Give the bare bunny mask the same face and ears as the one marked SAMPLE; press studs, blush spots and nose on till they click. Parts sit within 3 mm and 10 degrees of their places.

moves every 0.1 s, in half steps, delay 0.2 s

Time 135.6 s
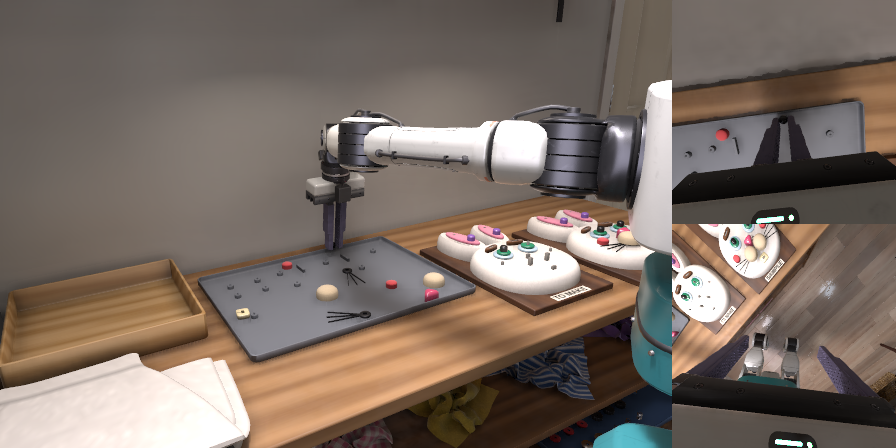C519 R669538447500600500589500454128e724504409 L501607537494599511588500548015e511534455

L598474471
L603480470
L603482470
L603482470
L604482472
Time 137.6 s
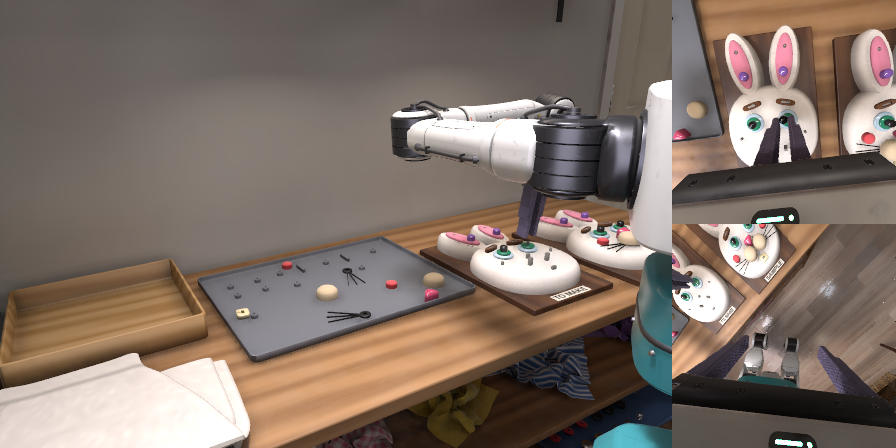C519 R670538447500600500589500454128e724504409 L605597509494599511588500548015e538535477

hold
L500506500e500496500
L500514500e500498500
L500514500
L500512500
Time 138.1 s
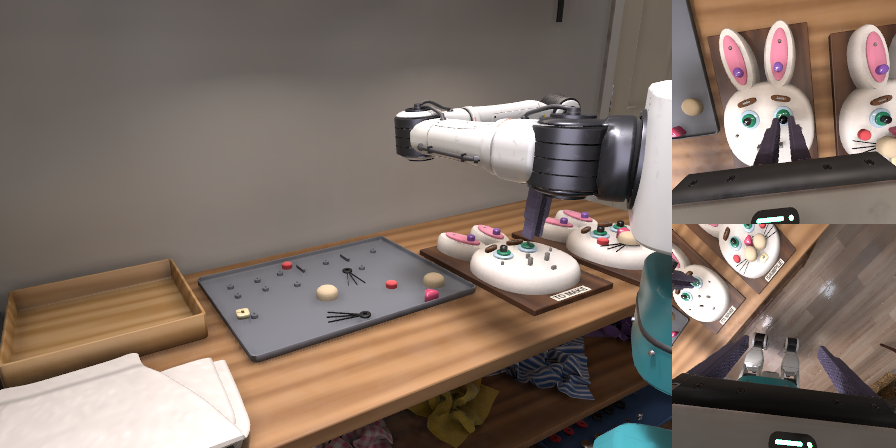C519 R670538447500600500589500454128e725504409 L605599508494599511588500548015e538535477

L500514500
L500516500
L500514500
L500512500
L500512500
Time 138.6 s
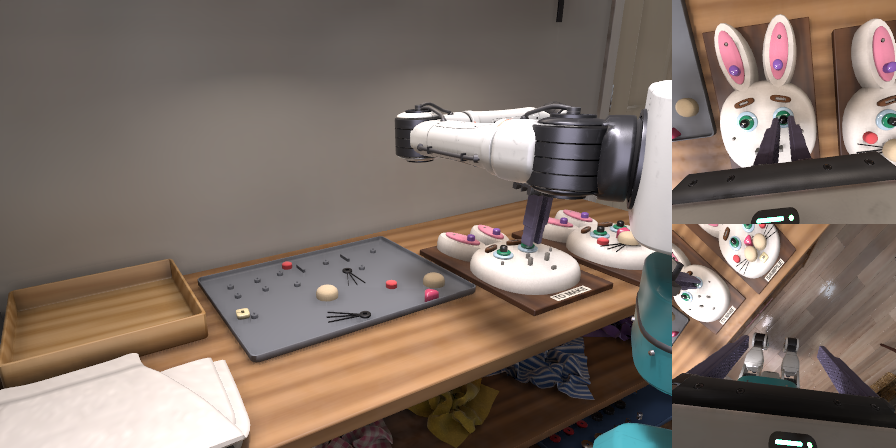C519 R669538447500600500589500454128e724504409 L605602508494599511588500548015e538536477

hold
hold
L500506500
L500502500498502501515
L500502500498502501508
hold
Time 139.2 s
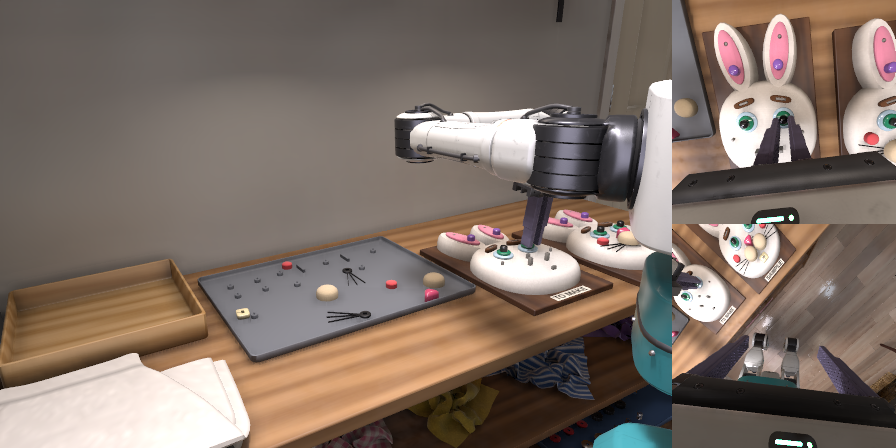C519 R669538447500600500589500454128e725504409 L605602508494599511588500548015e538536477

hold
hold
hold
hold
hold
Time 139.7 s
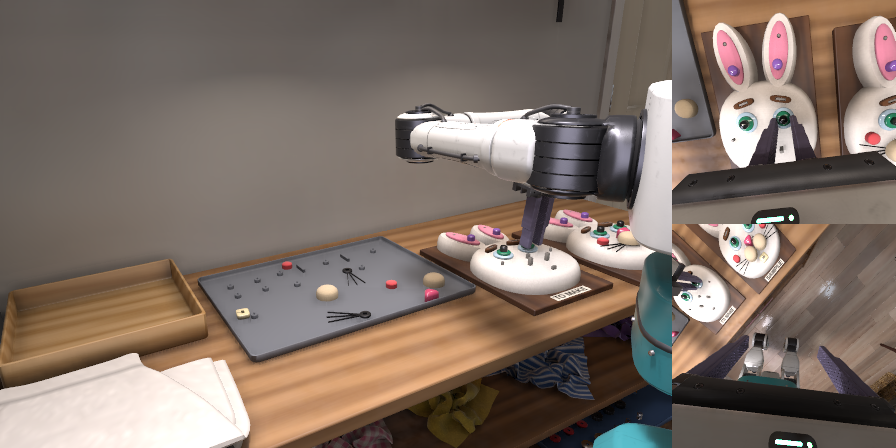C519 R669538447500600500589500454128e725504409 L605603508494599511588500547023e538536477

hold
L492474498
L478454495499502498505
L445462489497506499500
L412482484494510499504
L396496480494510499500
L393504480496510498500
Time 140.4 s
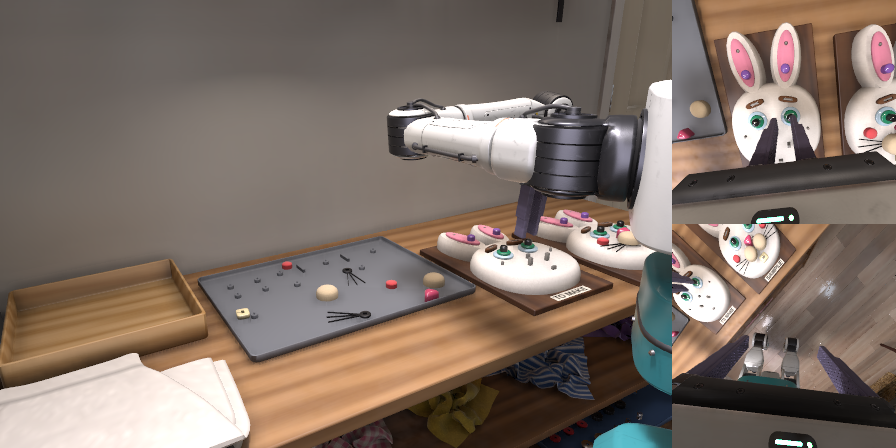C519 R670538447500600500589500454128e725504409 L596595507495599510590500544025e527534471

L395506479494510499500
L395506479494510499500
L396508480496508501503
L396514480496508501504
L396524480494510499500
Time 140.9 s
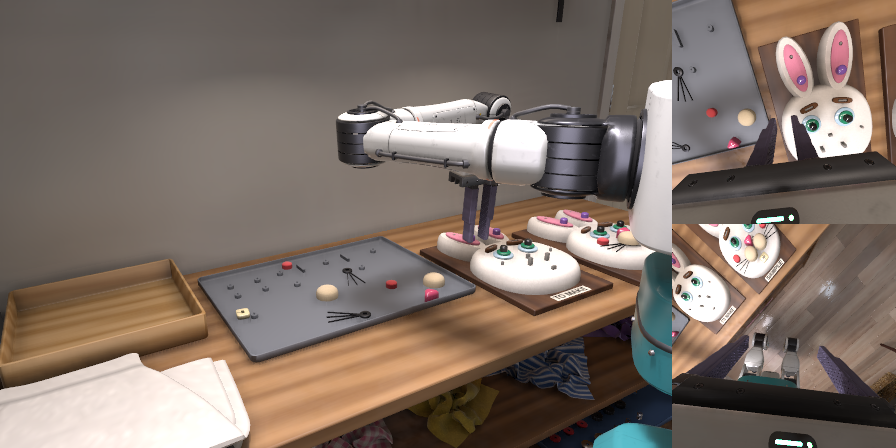C519 R669538447500600500589500454128e725504409 L564597500498600506594500535027e507532450

L399530481494510499506e464494428
L401534481494510499500e471496435
L405534484497510499500e477498441
L415530484497508499500e485496452
L433522486497506499500e490494463
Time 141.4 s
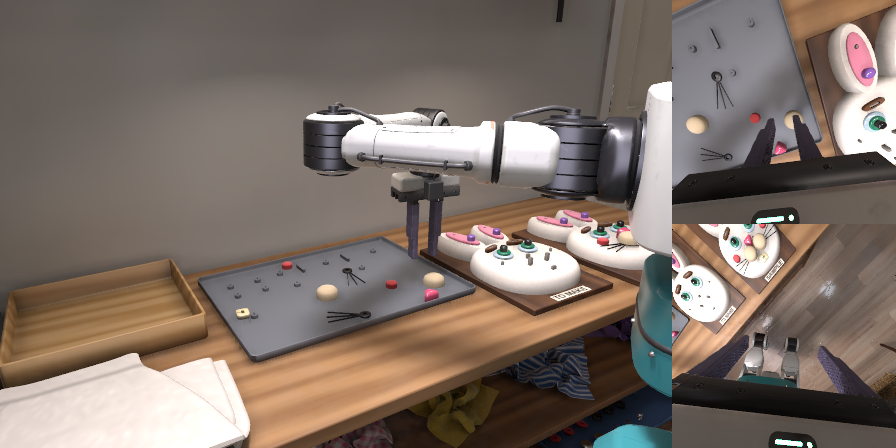C519 R669538447500600500589500454128e724504409 L536605495500600501597500525033e498530430

L464512493
hold
hold
hold
L502516496
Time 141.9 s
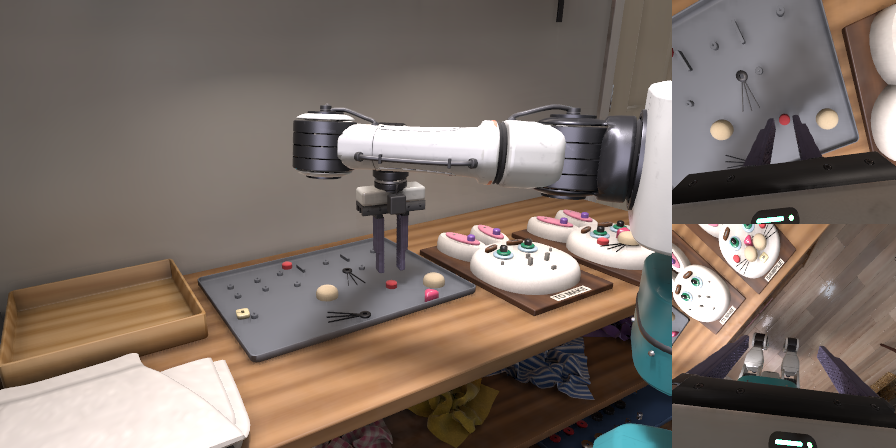C519 R670538447500600500589500454128e724504409 L527608493500600500597500523033e497529425

L503532491
L503534493
L501528497500500500495
L500520500
L500512500
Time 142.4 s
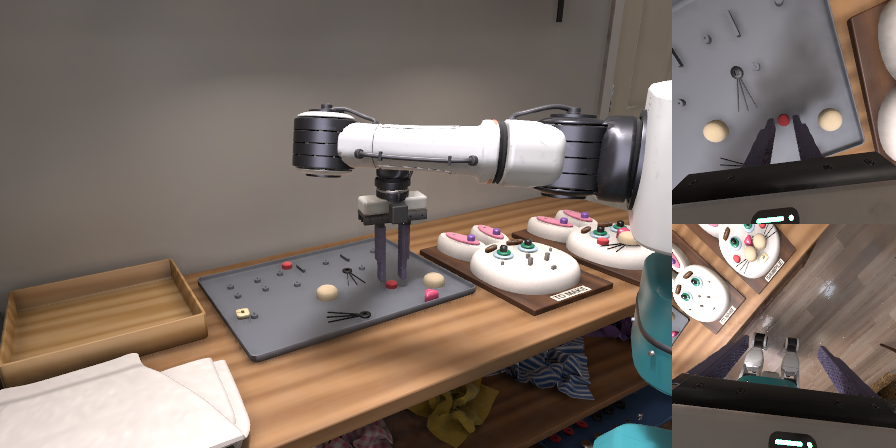C519 R669538447500600500589500454128e724504409 L528614492500600500597500523033e497529426

hold
hold
L500500500500500500495
hold
L500500500500500500490
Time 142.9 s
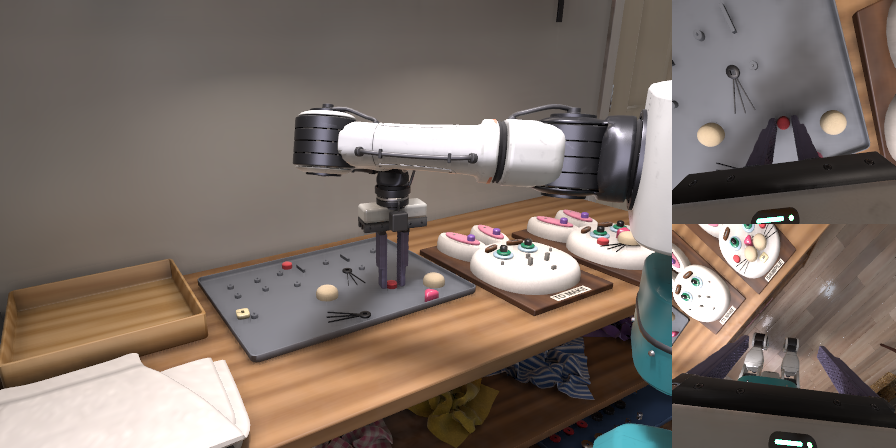C519 R669538447500600500589500454128e724504409 L528616492500600500597500523024e497529426

hold
hold
hold
L500476500
L506450501
L531442499
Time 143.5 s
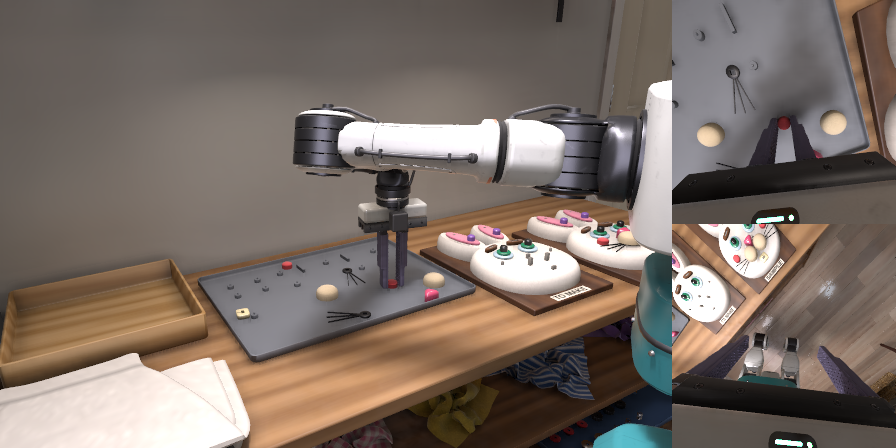C519 R669538447500600500589500454128e724504409 L528615492500600500597500523023e497529426

L558444497
L580456497
L591468500
L595476499
L594478498
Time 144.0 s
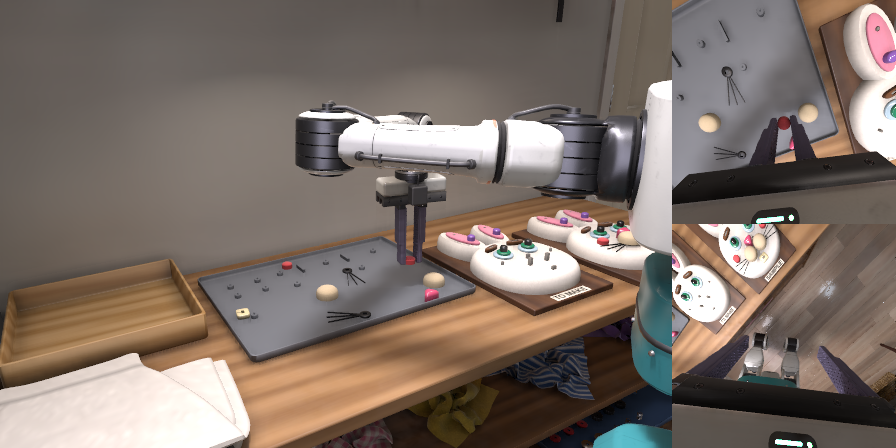C519 R670538447500600500589500454128e724504409 L544601491500600500597500523023e499530432

L594482498
L597486498
L597496498
L594504498
L580506497e543504558
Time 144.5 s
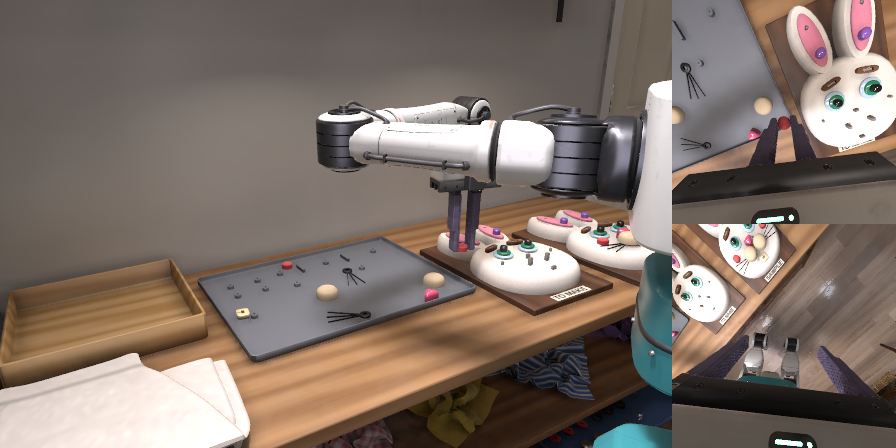C519 R669538447500600500589500454128e724504409 L568596491500600500597500523023e508533451

L561506498e533498543
L533502500
hold
L500500500
hold
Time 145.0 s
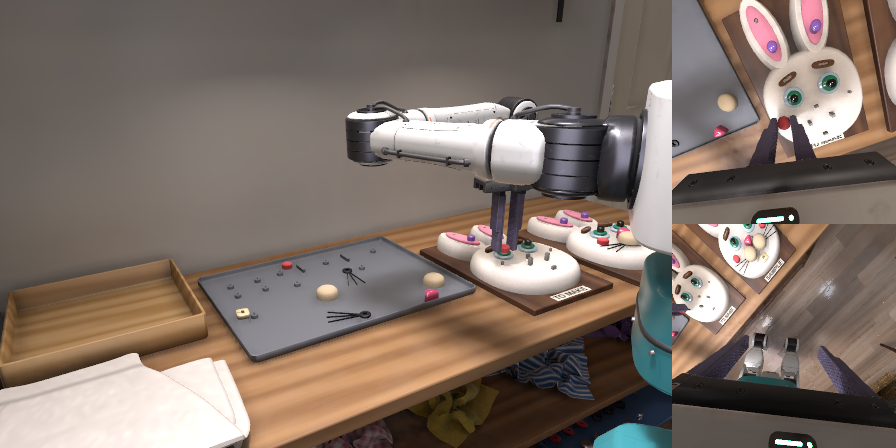C519 R670538447500600500589500454128e724504409 L585597491500600500597500523023e516533461

L500502500
L499510498
L497518499
L497522499
L500520500
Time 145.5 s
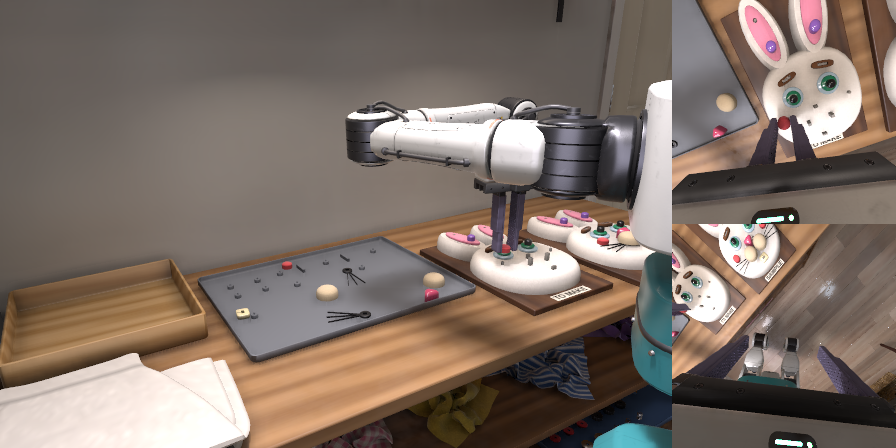C519 R670538447500600500589500454128e724504409 L584599491500600500597500523023e516534460

L501516502
L500514500
L500514500
L500514500
L500514500
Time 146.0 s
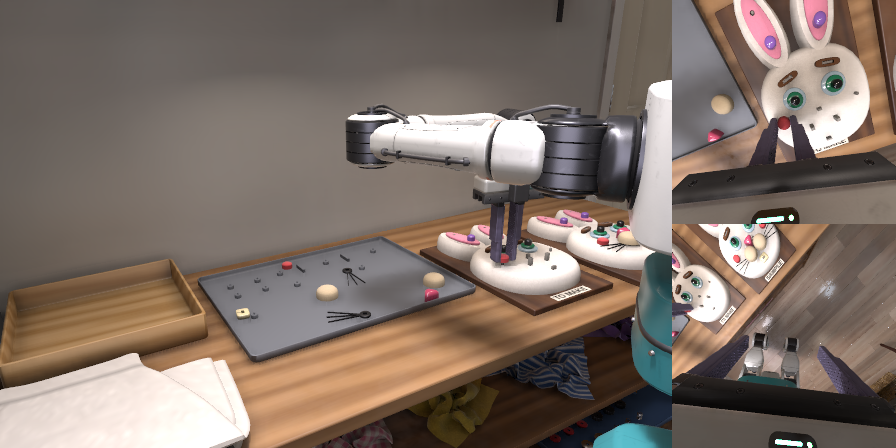C519 R669538447500600500589500454128e724504409 L584604491500600500597500523023e516535460

L500512500
L500512500
hold
hold
L500506500
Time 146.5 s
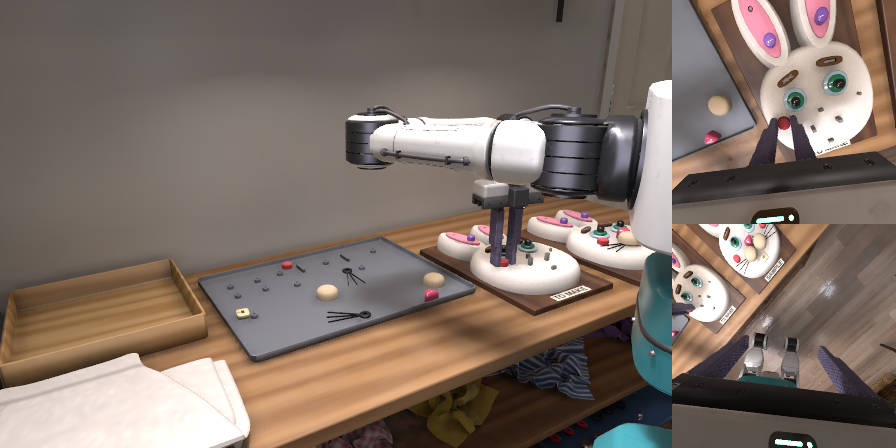C519 R669538447500600500589500454128e724504409 L584605491500600500597500523023e515535460

L500502500500500500515
L500502500500500500509
hold
hold
hold
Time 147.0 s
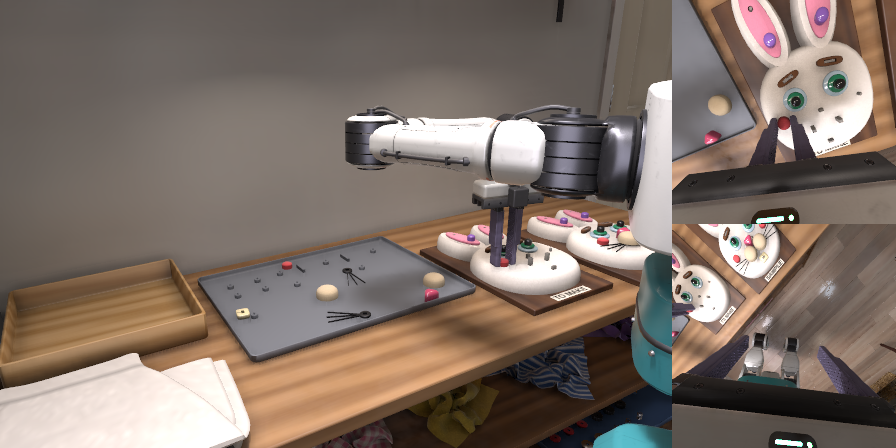C519 R670538447500600500589500454128e724504409 L584605491501600500597499523026e515535460

hold
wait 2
L498470501
L492444503501498502500
L456450513501494502500
L416472522501490502500
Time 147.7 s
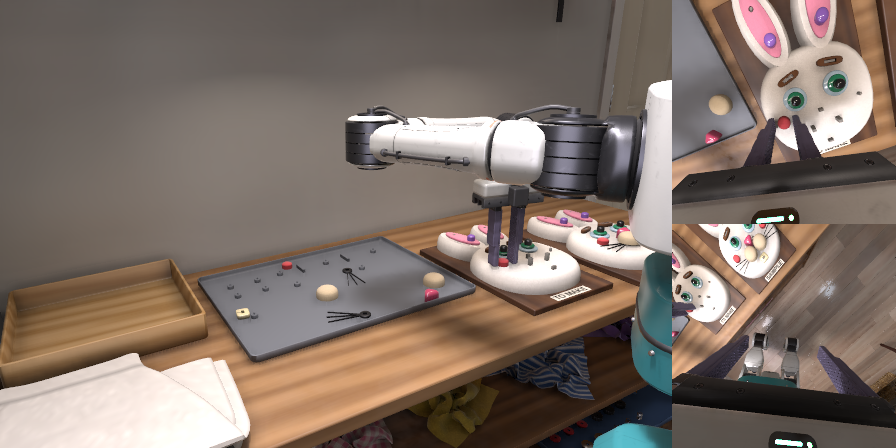C519 R669538447500600500589500454128e724504409 L584601491500600500597500523032e515534460

L396490528503488501500
L395504529504488502500
L395510529502490503500
L393512530502490503500
L391512531504488502500
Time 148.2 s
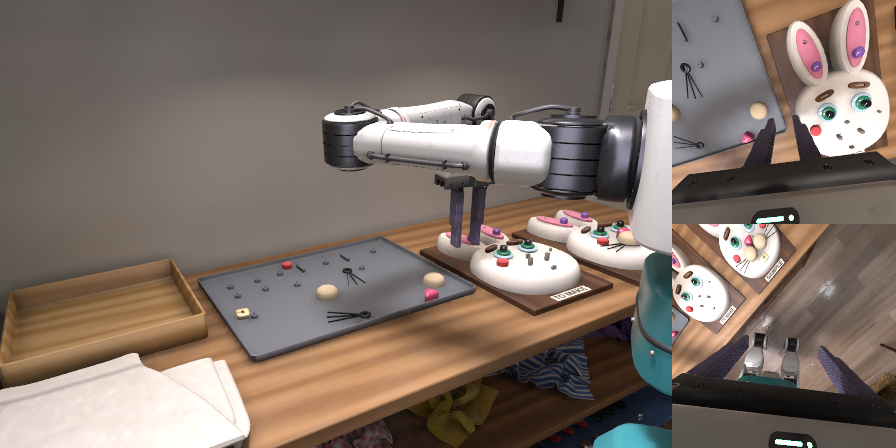C519 R669538447500600500589500454128e724504409 L560597497499600502595500532032e504531444

L392514529504488502500
L395514529504488502500e485500467
L395512529502488503504e489502476
L393512530504488502500e493500483
L393514530504488502500e495500489
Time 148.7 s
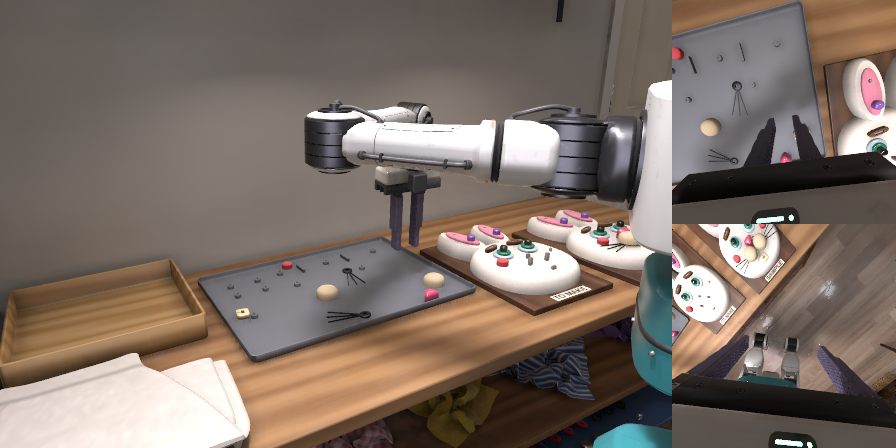C519 R670538447500600500589500454128e724504409 L527600506497600504590501543032e499530434

L395514529505488504497
L395512529505488504500
L393512530504488502500
L394514532504488502500
L394514532504490502500
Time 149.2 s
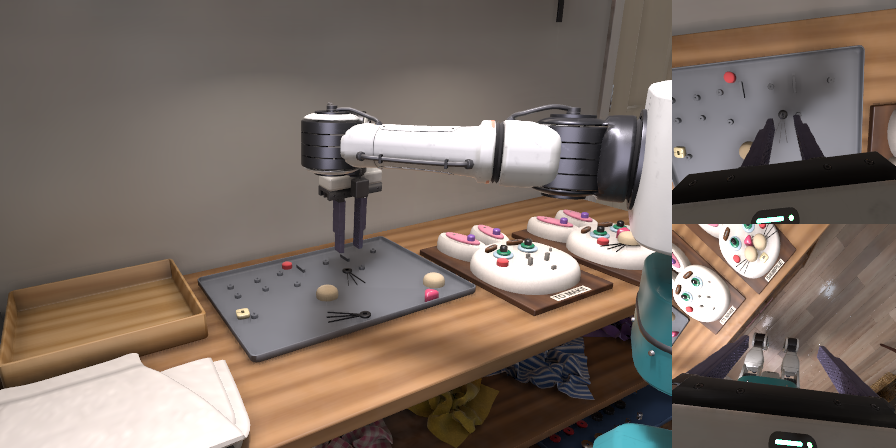C519 R670538447500600500589500454128e724504409 L500604513495600507585501553036e499530434

L397512530505490504500
L411510525505490504500
L432508521504492502500
L463506513
L490502507
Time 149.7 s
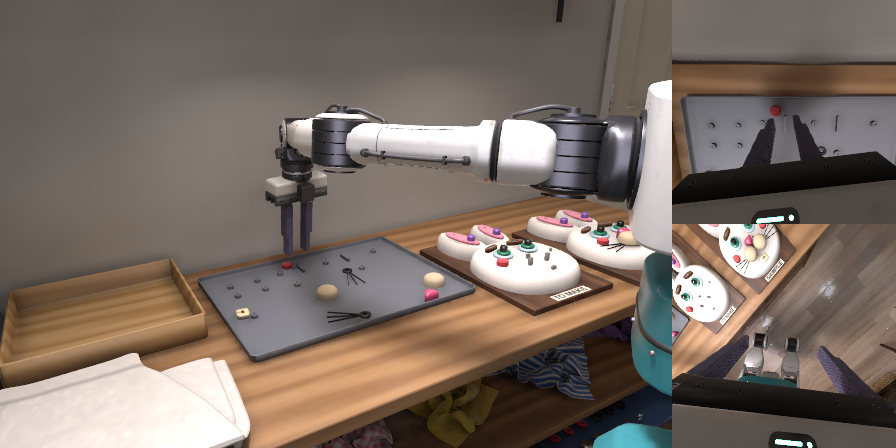C519 R669538447500600500589500454128e724504409 L473607520493599509579500561033e504532445

hold
hold
hold
hold
L502518499
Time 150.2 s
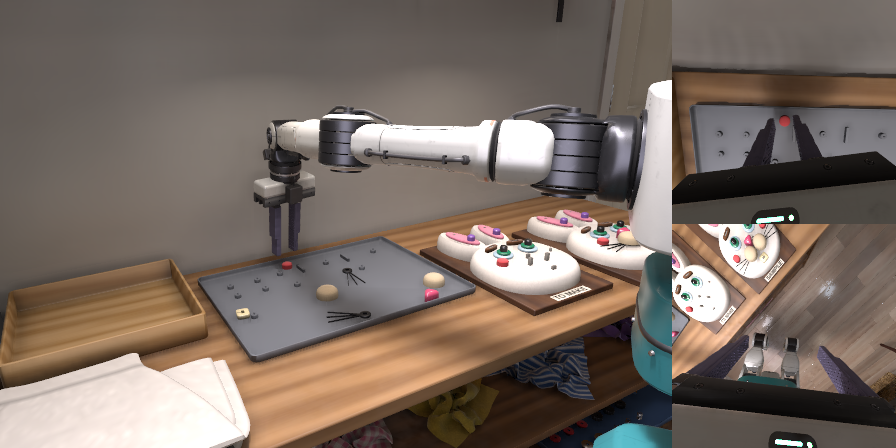C519 R670538447500600500589500454128e724504409 L470607521493599510579500561033e505533446

L505536497
L503536498
L498528501500498500494
L499518503
L501512502
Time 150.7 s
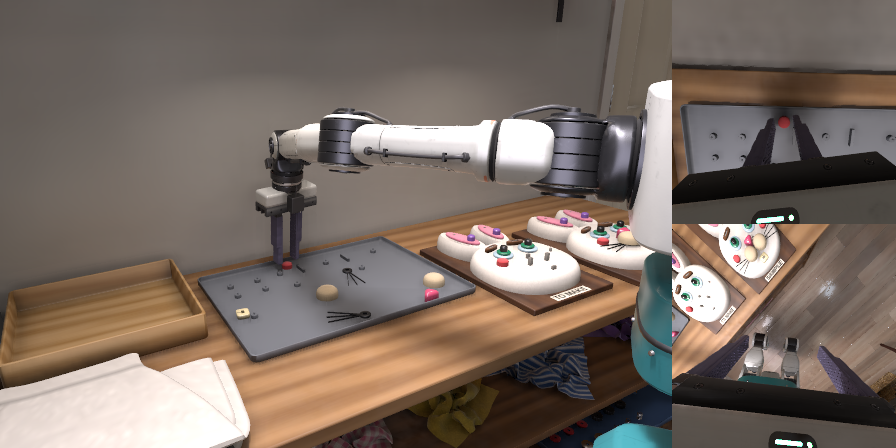C519 R669538447500600500589500454128e724504409 L470614521493599510578500562033e505533447

hold
hold
L500500500500502500496
hold
hold
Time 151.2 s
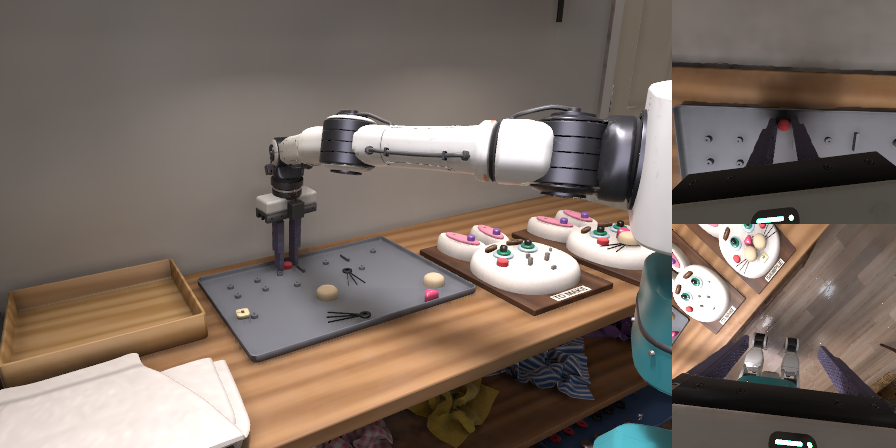C519 R669538447500600500589500454128e724504409 L471616521492599510578500562023e506534447

L500500500500500500490
hold
hold
hold
L500472500
L507448500500498500500
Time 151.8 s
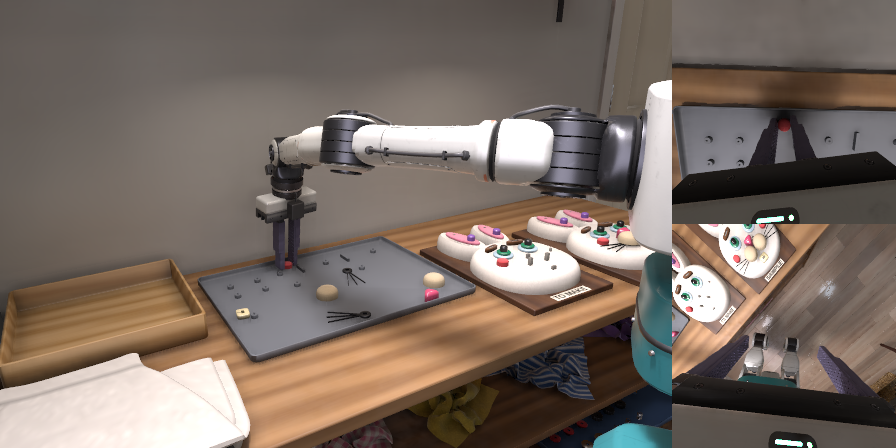C519 R670538447500600500589500454128e724504409 L471616521493599510579500561023e506534447

L539444493
L574454492500498500500
L593468491500496500500
L600482489499496498500e487500477
L605490488499496498500e492504488
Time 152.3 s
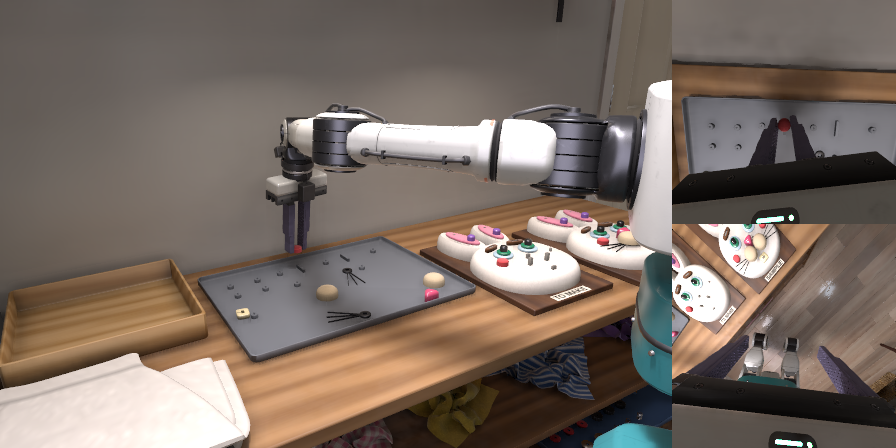C519 R669538447500600500589500454128e724504409 L482604520492599510578500563023e501531439

L605490488499496498500e496502498
L605488488e501500504
L605490488498496497500e506502513
L606490490
L606490490497496499500
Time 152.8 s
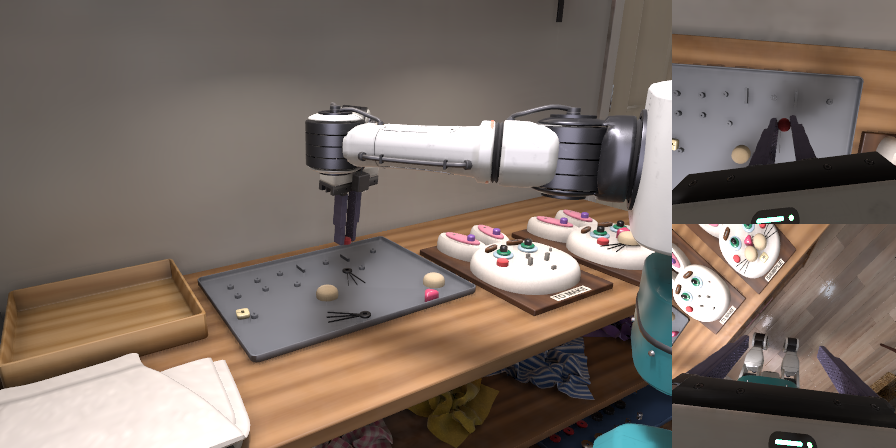C519 R669538447500600500589500454128e724504409 L510600517491599510576500565023e501531438

L605490488
L603490489499496498500
L603490489
L605490488499498498500
L605494488500496500500
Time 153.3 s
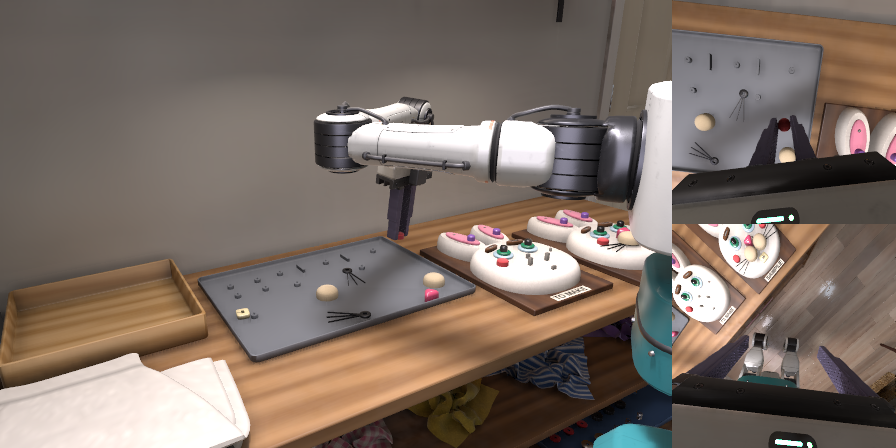C519 R669538447500600500589500454128e724504409 L539597515491599509573500568023e505532447

L604498491500496500500
L604500491499496498500e545502557
L603502489e549500556
L605502488500498500500e558500558
L605504488500496500500
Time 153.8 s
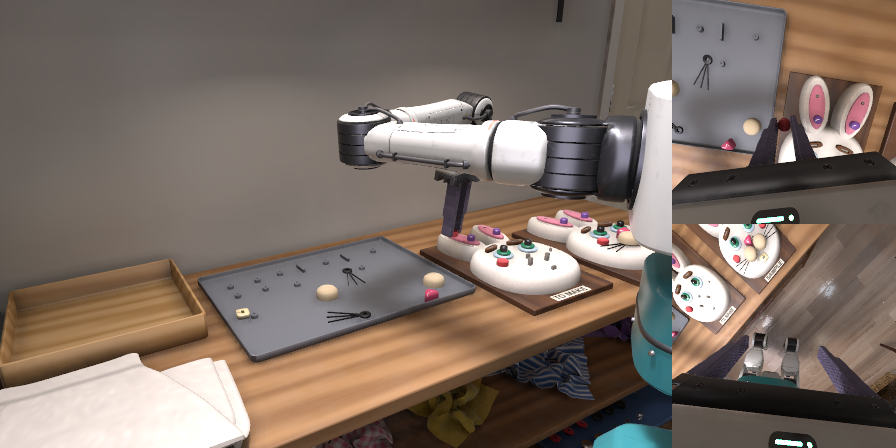C519 R669538447500600500589500454128e725504409 L568596512491599508571500571023e517533462

L603502489
L604502491501496497500
L604502491
L602504490500498500500
L585504491500498500500
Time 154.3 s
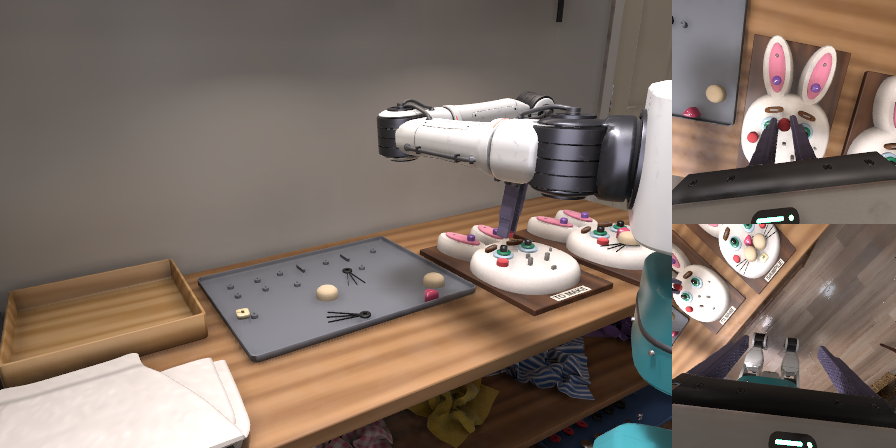C519 R669538447500600500589500454128e724504409 L600597509491599508568500573023e536535476

L565502493e558496522
L536500496501498497500
hold
hold
L500500500
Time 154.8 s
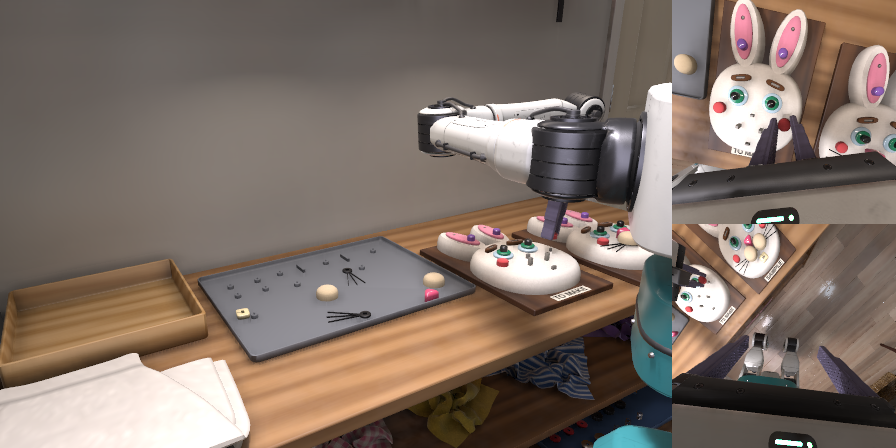C519 R670538447500600500589500454128e724505409 L615597507491599508567500575023e549535481

L500502500
L500510500
L500518500
L500522500
L500520500
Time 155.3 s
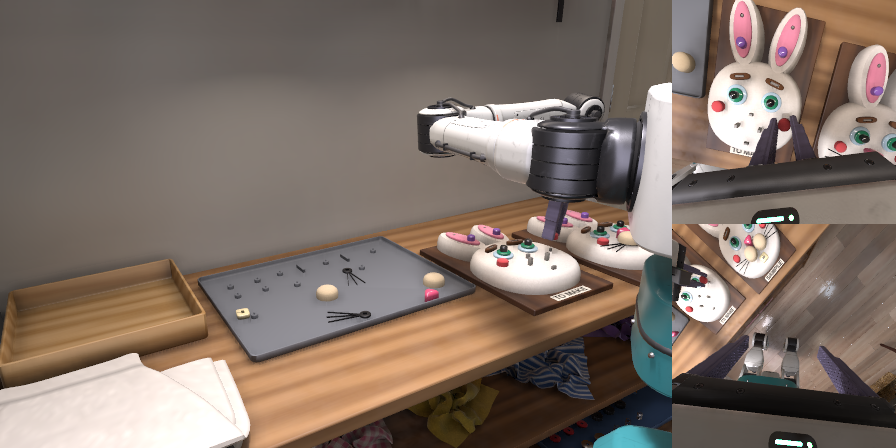C519 R669538447500600500589500454128e724505409 L615599507491599508567500575023e549536481

L500516500
L500514500
L500514500
L500514500
L500514500
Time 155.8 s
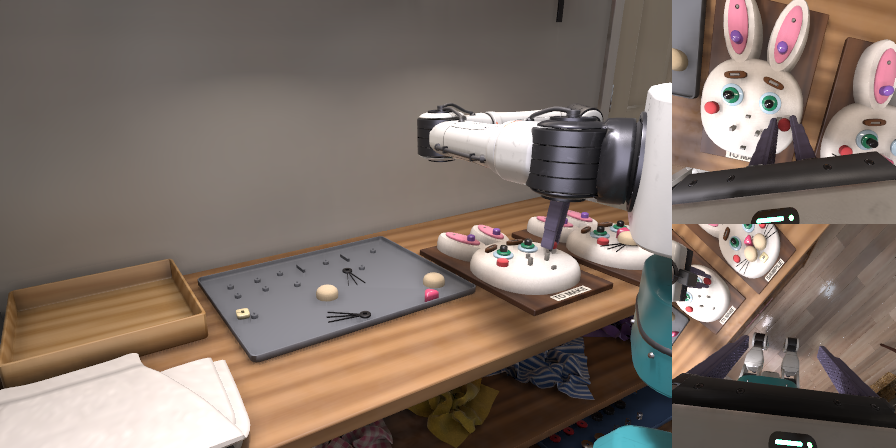C519 R669538447500600500589500454128e724505409 L615604507491599508567500574023e548537481

L500514500
hold
hold
hold
hold
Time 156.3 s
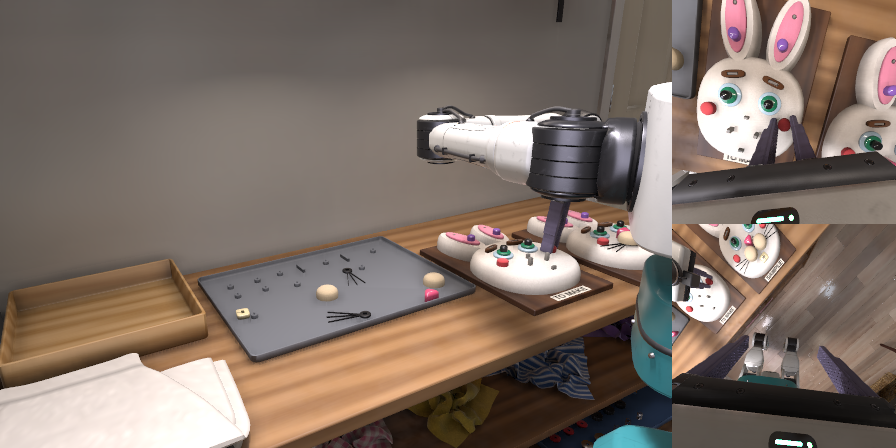C519 R669538447500600500589500454128e724505409 L615605507492599509567499575023e548538481

L500508500
L500504500498500501515
L500502500498500501509
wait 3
L500500500
hold
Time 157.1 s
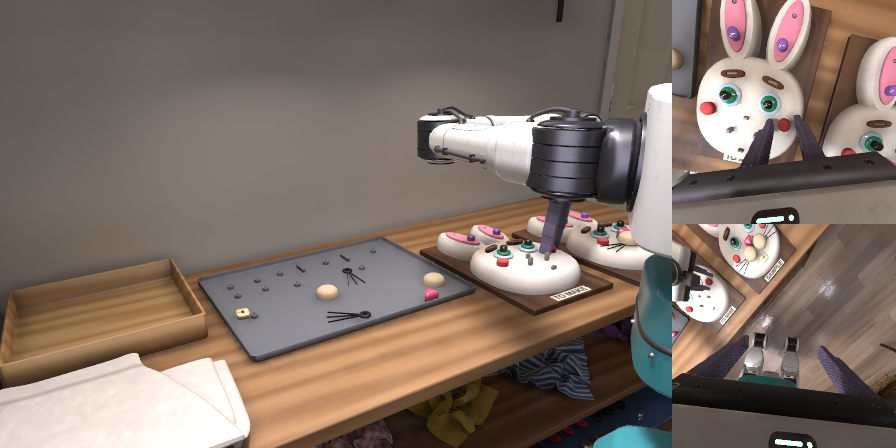C519 R670538447500600500589500454128e724505409 L615606507491599508567500575032e548538481

hold
L500472500500502500500
L493446497500510500500
L462448482497530502500
L426466468493552504503
L407486461492562503500
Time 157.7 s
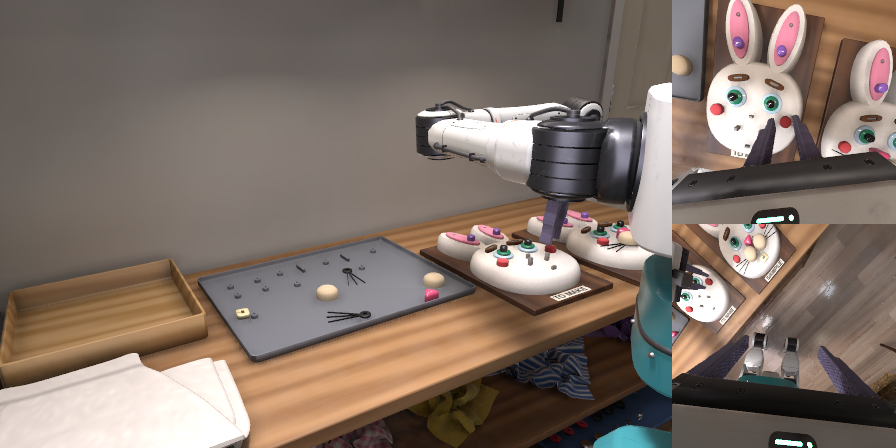C519 R670538447500600500589500454128e724505409 L609596505491599508578502563032e545535480

L403498459491564501500
L404504456492564503500
L402506457492562503494
L402506457492562503500
L402504457492564503500
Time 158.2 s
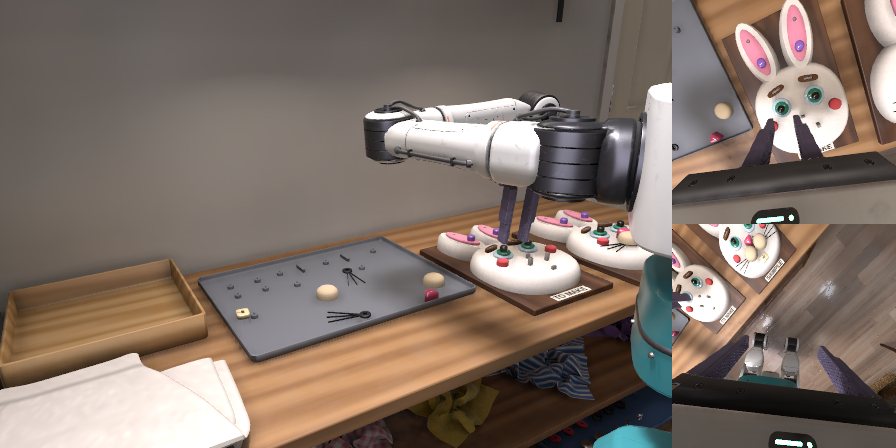C519 R670538447500600500589500454128e724505409 L585596494494600506599505512035e519534464

L402508457494564502504
L402512457494564502500
L405516458494564502500
L405518458494564502500
L405520458496564501500e468486387
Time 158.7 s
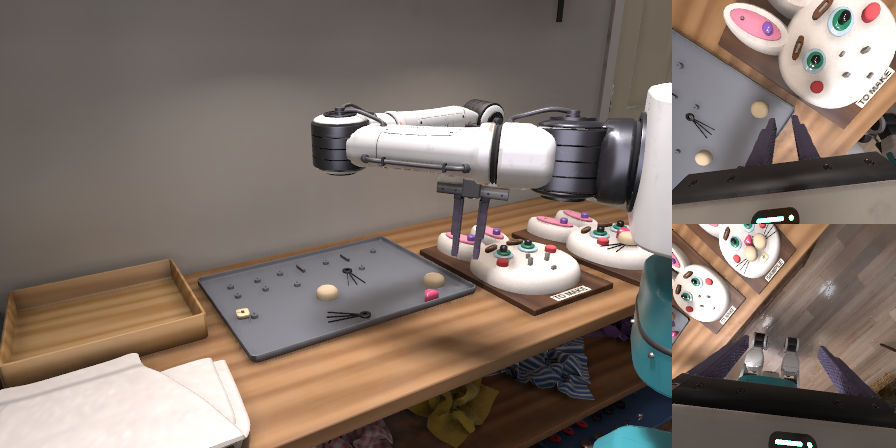C519 R669538447500600500589500454128e724505409 L555599481496600504585505448029e500531435

L405520458494564499503e477490386
L405520458494564499500e489490397
L403520459496564501500e496490400
L404518460497566499500e504490411
L406518459497564499494e509494422
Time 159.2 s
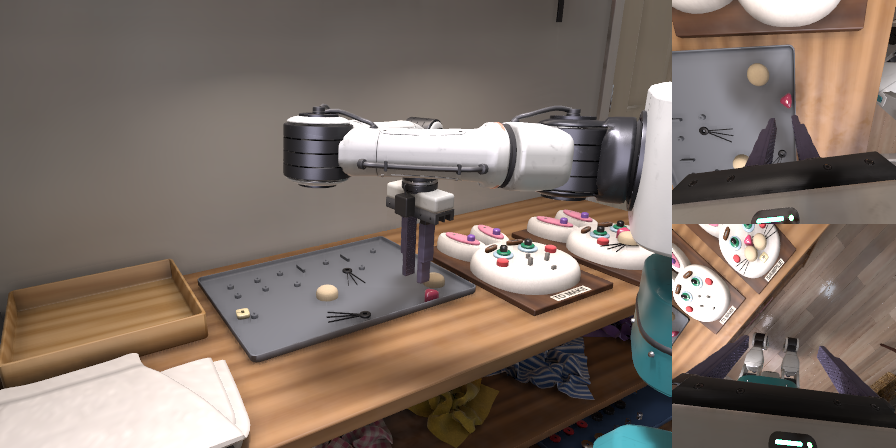C519 R669538447500600500589500454128e724504409 L531604470499600502546502411032e495528405

L420516466498554501500e509494437
L439514473498542501500e508496461
L466506484498524501504
L489502495
hold
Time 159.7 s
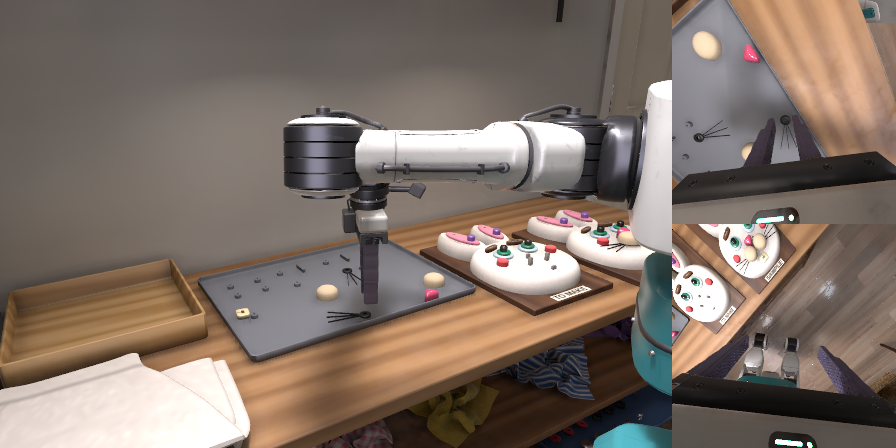C519 R669538447500600500589500454128e724504409 L513608462500600500503500400026e497526390

hold
hold
hold
L496518501
L493536500
L496536501
